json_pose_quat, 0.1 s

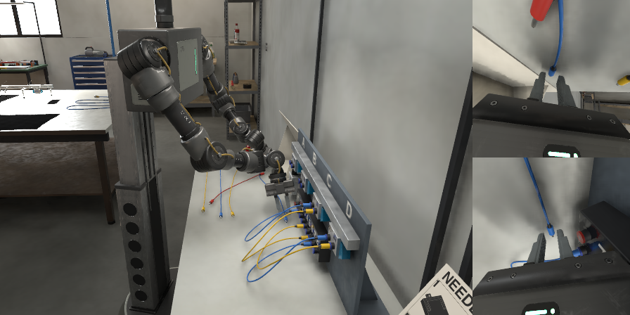R 515 -60 33, 26 -36 -90, 96 20 20, 24. L 379 443 31, 22 57 -79, -93 36 0, 24. Base. Camera 580 -1268 731, -19 91 -37, 98 21 0
{"right": {"position": [0.515, -0.060, 0.033], "rotation": [0.222, 0.630, 0.742, -0.052], "gripper": 0.024}, "left": {"position": [0.379, 0.443, 0.031], "rotation": [0.269, -0.533, 0.781, 0.183], "gripper": 0.024}, "base": [0.000, 0.000, 0.000]}

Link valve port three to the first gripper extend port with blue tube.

{"right": {"position": [0.516, -0.060, 0.021], "rotation": [0.225, 0.628, 0.743, -0.049]}, "left": {"position": [0.380, 0.443, 0.018], "rotation": [0.269, -0.536, 0.779, 0.185]}}
